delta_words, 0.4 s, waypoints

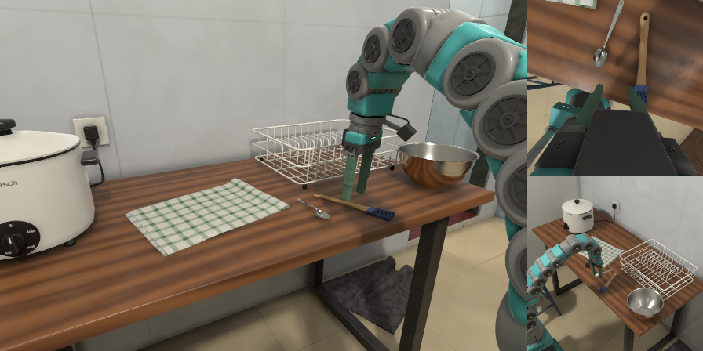R 197 267 624, -5 100 6, 74 0 67, 46. Camera 341, 0 34 94, 100 1 0

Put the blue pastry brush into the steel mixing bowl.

R down 10 away 80 tipaway 4 ccw 7 tipleft 1
